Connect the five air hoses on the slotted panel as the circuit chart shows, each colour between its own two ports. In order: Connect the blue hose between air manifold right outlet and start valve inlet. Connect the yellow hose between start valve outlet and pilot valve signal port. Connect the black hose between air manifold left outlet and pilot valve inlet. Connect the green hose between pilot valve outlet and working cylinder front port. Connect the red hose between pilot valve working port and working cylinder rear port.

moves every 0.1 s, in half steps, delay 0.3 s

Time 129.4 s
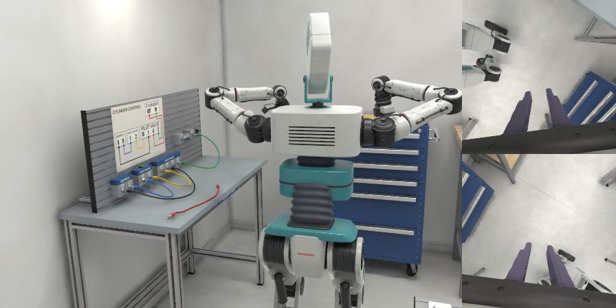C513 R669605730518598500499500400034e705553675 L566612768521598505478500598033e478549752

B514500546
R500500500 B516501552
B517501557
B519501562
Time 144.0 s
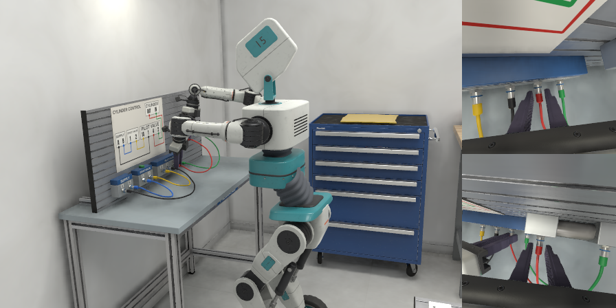C513 R437611831479598494537514592027e524560834 L425640806486588545535462586025e444572702

R504482500 L502482492
R510464501500500500509 L506462483497500499509
R524458502e521474509 L517448474
R538464502502500499523 L529442470495502498523
R548472500 L539436467492502498500
R554480497502500499537 L543434466491502496520
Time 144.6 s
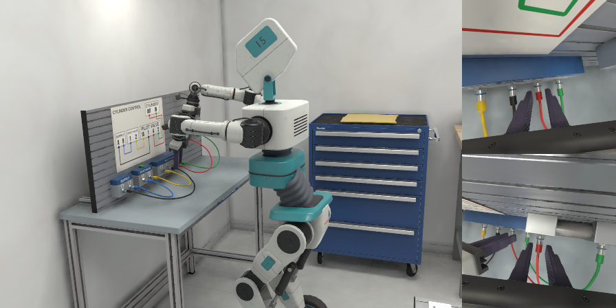C513 R437607831479598494537514592028e525558834 L426636804486589544535463586028e444569700

R558482497502500499500 L546432467491502496500
R558482497502500499515 L548432466489502497514e510450490
R558482497502500499500 L548432466488502495500e513450490
R558482497502500496514 L548432466488504495514
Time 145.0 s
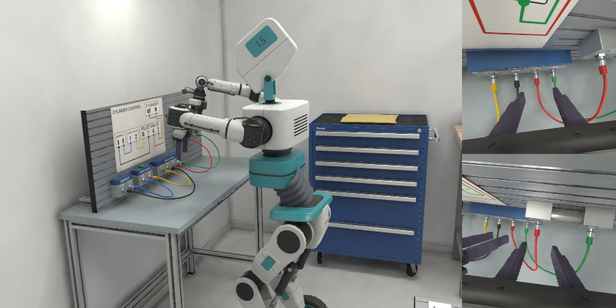C513 R448601831479598495538512592064e534554838 L433622797487591540536466587065e443560694

R556482498 L545432465491502496500
R555484499501500497507 L543436466491502496507
R546486499502500499500 L536448475491502496500
R531490498 L527462482494502497500
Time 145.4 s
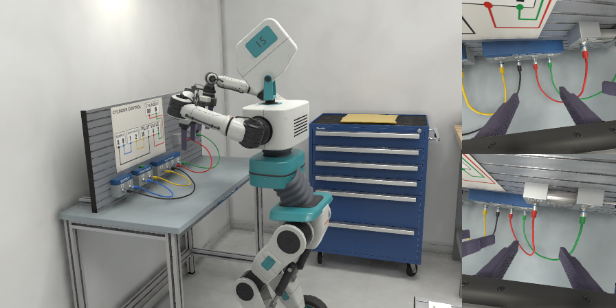C513 R460597830480598498538510592093e545553843 L444607789490594533537472589093e445549692

R516496500 L513480490
hold
hold
hold
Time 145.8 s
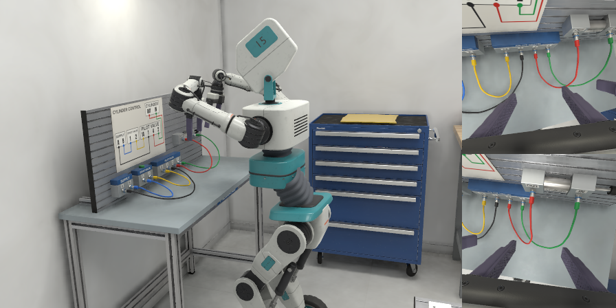C513 R470594829480598499538509592100e553553845 L452595783492596528537477590100e447543690

hold
hold
hold
hold
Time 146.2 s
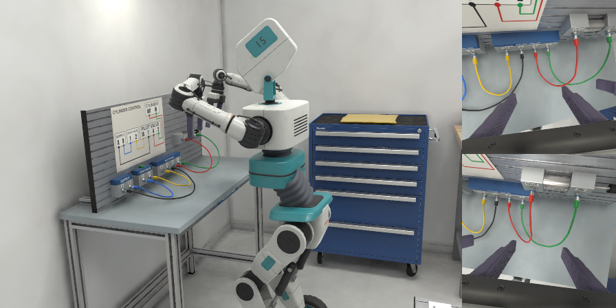C513 R471593829480598499538509592100e553553846 L452594782493596528537477590100e448542690

hold
hold
hold
hold
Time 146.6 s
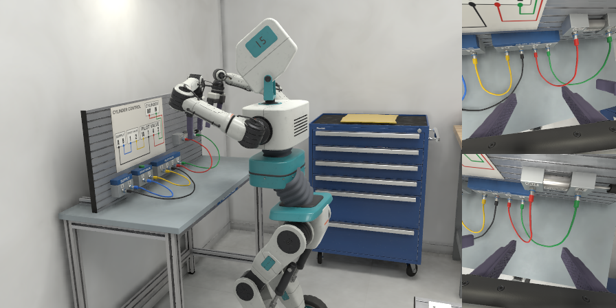C513 R471593829480598499538509592100e553553846 L452594782493596528537477590100e448542690

hold
hold
hold
hold
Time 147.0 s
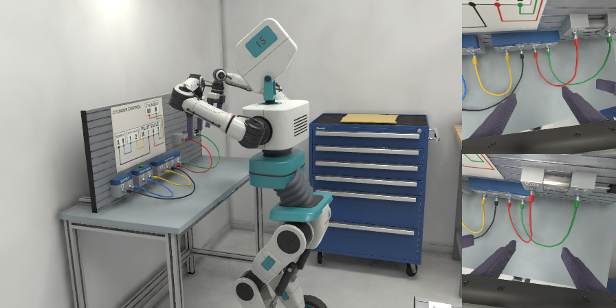C513 R471593829480598499538509592100e553553846 L452594782493596528537477590100e448542690

done
